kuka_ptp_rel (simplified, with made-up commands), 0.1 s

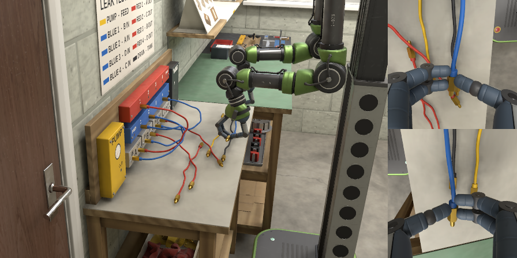R joints -11 -11 99 2 -114 3, 368 -163 919, 24 4 -97, 96 14 24, 5, tips 0 -10 126, 12 11 130, -12 12 130. L joints -7 -13 101 -1 -114 -4, 360 186 920, 24 -5 -97, -95 17 -24, 5, tips 0 11 126, 12 -10 130, -12 -12 130. Torso joints 836. Base. Camera 192 1701 1614, 18 -90 -40, -98 -20 2

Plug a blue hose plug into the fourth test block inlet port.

R: PTP_REL {A1 -0.87, A2 1.25, A3 0.91, A4 -2.35, A5 -0.05, A6 -5.12}
R: GRIP(0.0)
L: PTP_REL {A1 -0.61, A2 1.68, A3 0.00, A4 -2.57, A5 -0.01, A6 -5.89}
L: GRIP(0.0)
